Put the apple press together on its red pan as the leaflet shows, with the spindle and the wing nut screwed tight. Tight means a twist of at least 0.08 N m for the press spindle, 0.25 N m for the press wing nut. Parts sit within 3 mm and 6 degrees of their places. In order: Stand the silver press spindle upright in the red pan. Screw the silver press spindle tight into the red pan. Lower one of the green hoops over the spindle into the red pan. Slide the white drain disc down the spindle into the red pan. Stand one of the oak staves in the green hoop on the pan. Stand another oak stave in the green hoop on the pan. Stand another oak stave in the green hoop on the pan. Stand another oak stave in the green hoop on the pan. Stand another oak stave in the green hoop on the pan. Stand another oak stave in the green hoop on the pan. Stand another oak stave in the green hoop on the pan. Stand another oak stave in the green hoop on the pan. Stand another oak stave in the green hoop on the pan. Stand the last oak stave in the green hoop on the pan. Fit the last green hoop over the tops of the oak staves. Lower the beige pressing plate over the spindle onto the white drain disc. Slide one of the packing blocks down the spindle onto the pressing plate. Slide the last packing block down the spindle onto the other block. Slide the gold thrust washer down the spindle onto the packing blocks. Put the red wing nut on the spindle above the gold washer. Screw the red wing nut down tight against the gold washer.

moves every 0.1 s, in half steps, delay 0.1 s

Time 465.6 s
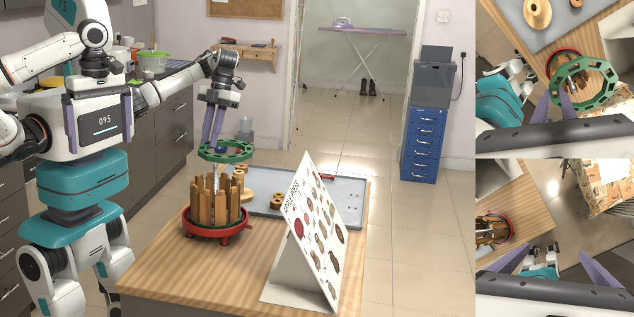C521 R419609551500600500422500437128e355573527 L478637631479595475578501438022e479590721

L480578487e510528503
L499570497e508528511
L503550499
L500526500
hold
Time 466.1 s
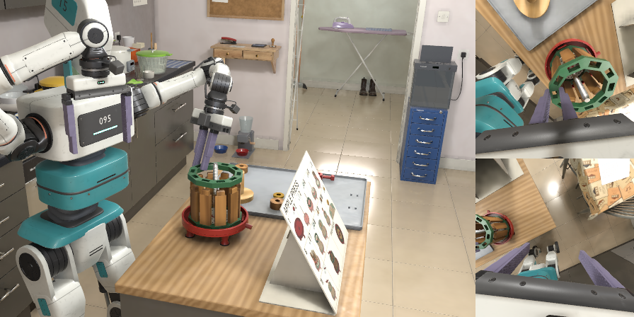C521 R419610551500600500422500437128e355573527 L473654628477594475576501435022e482596720

hold
L501498498
hold
hold
L500498500496500498500
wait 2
